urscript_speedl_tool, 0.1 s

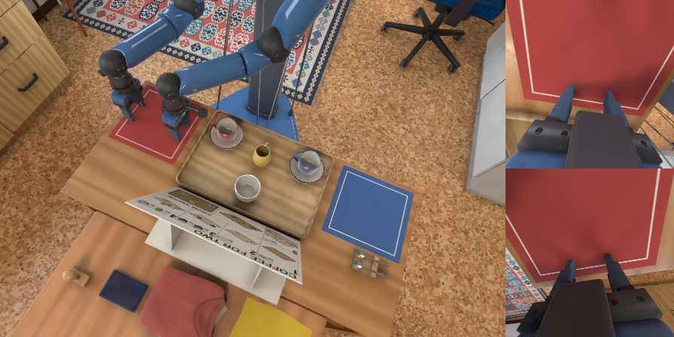R -347 911 631, 0 100 0, -40 0 -92, 56. L -182 911 559, 0 100 0, 40 0 92, 56. Base. Camera 926, 6 91 42, 100 -7 0

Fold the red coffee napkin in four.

speedl(in_tool([0.000, 0.000, 0.010, 0.00, 0.00, 0.00]), a=5) # right
rq_move(102) # right
speedl(in_tool([0.001, 0.000, 0.019, 0.00, 0.00, 0.00]), a=5) # left
rq_move(104) # left
set_base([0.000, 0.000, 0.00])
